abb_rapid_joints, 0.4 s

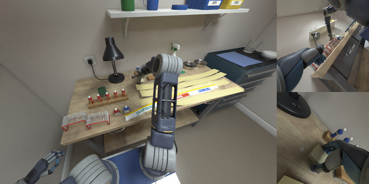R joints 29 41 23 93 128 -14 -138, 821 -257 897, 4 0 -100, 98 -17 4, 59, tips 13 5 105, 18 77 106, 3 77 106, -10 76 103. L joints 123 56 41 128 30 70 -149, 355 331 876, 51 -53 -67, -47 48 -74, 0, tips 42 -73 65, 18 -62 105, 3 -62 105, -10 -63 102. Torso joints 467. Head -18 45. Camera 139 -25 1461, 67 -22 -71, -31 -95 0
T_ROB_R: MoveAbsJ [28.5,40.9,23.0,92.8,127.6,-13.5,-138.5], vmax, fine, tool0;
T_ROB_R: g_MoveTo 59.1;
T_ROB_R: Set_thumb [13.1,5.3,104.7];
T_ROB_R: Set_index [17.9,77.2,105.5];
T_ROB_R: Set_middle [3.3,76.8,106.1];
T_ROB_R: Set_ring [-10.3,76.5,102.6];
T_ROB_L: MoveAbsJ [122.7,55.5,41.4,128.1,29.7,69.6,-149.5], vmax, fine, tool0;
T_ROB_L: g_MoveTo 0.0;
T_ROB_L: Set_thumb [41.7,-72.7,65.4];
T_ROB_L: Set_index [17.8,-62.1,105.4];
T_ROB_L: Set_middle [3.4,-62.1,105.5];
T_ROB_L: Set_ring [-10.3,-62.5,102.2];
Set_torso [467.3];
Set_head [-18.0,45.0];

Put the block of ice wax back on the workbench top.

T_ROB_R: MoveAbsJ [31.6,39.6,27.8,91.9,129.1,-17.2,-141.2], vmax, fine, tool0;
T_ROB_R: g_MoveTo 66.7;
T_ROB_R: Set_thumb [12.4,-0.7,104.6];
T_ROB_R: Set_index [17.9,78.5,105.5];
T_ROB_R: Set_middle [3.3,79.0,105.1];
T_ROB_R: Set_ring [-10.3,79.1,102.5];
T_ROB_L: Set_thumb [42.6,-72.7,65.4];
T_ROB_L: Set_index [18.4,-61.8,105.4];
T_ROB_L: Set_middle [3.4,-62.2,105.5];
